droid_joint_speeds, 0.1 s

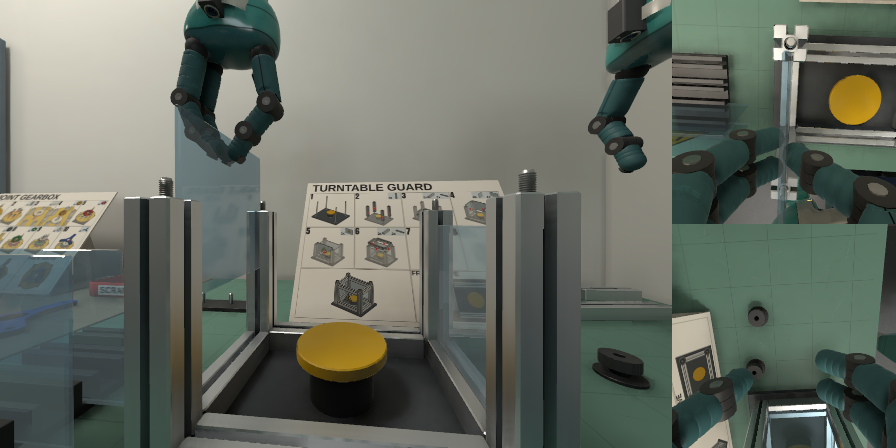R joints 138 89 -89 111 -61 99 52, 420 -273 240, 0 -1 -100, -100 0 0, 43, tips 0 -30 145, 12 30 146, -12 30 147. L joints 137 68 -80 111 -58 98 -16, 400 134 247, -1 4 -100, -1 -100 -4, 0, tips 0 8 145, 12 -8 146, -12 -8 146. Torso joints 417. Base. Head 6 0. Camera 190 9 171, 100 10 0, 10 -100 0

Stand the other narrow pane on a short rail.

[0.00, 0.00, 0.00, 0.00, 0.00, 0.00, 0.00, 0.65, 0.000, 0.000, 0.000, 0.000, 0.000, 0.000, 0.000, 0.000, 0.000, -0.04, 0.00, -0.01, 0.05, -0.04, -0.05, 0.02, 1.00, 0.000, 0.000, 0.000, 0.000, 0.000, 0.000, 0.000, 0.000, 0.000, 0.000, 0.000, 0.000, 0.00, 0.00, 0.00]
